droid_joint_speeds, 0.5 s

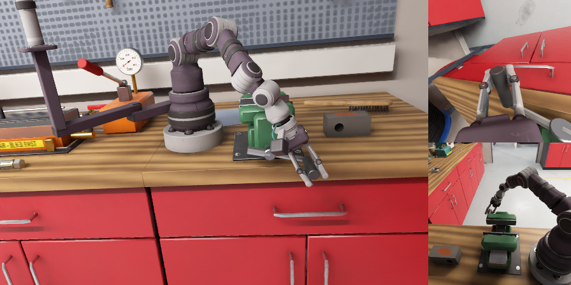R joints 7 71 -16 62 -41 23 -120, 392 5 901, 33 33 -89, -63 -63 -46, 20. Camera 716 -488 1201, -74 57 -36, 64 76 -9

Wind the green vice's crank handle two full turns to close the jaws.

[0.25, 0.17, -0.20, 0.37, -0.19, -0.40, -0.47, 0.99]
